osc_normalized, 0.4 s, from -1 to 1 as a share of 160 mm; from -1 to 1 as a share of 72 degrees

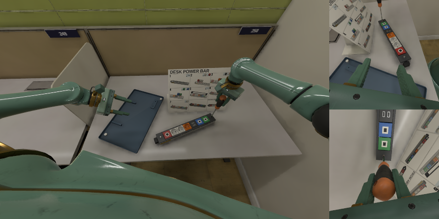R 577 -173 955, 1 -1 -100, 57 82 0, 33. L 374 278 999, 34 -75 -57, -94 -19 -30, 55. Base. Head 16 54. Camera 116 20 1426, 56 16 -81, 27 -96 0

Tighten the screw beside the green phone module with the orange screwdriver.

[-0.009, -0.011, -0.001, 0.008, -0.005, -0.687, 0.58, 0.000, 0.000, 0.000, 0.000, 0.000, 0.000, 0.01, 0.000, 0.000, 0.000, 0.000, 0.000]
